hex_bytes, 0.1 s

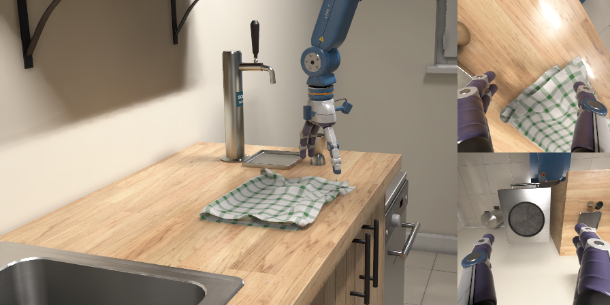R 375 6 1960, 0 100 0, -41 0 -91, 126, tips 0 -75 146, 12 74 147, -12 74 147. L 204 376 1460, 0 100 5, 35 4 -93, 126, tips 0 75 145, 12 -69 147, -12 -69 147. Camera 1340, -1 23 97, 100 4 0

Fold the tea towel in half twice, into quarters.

8008008008008008000008008008008008008008008008007897BC8057F47F8641000800800800800800800800800800
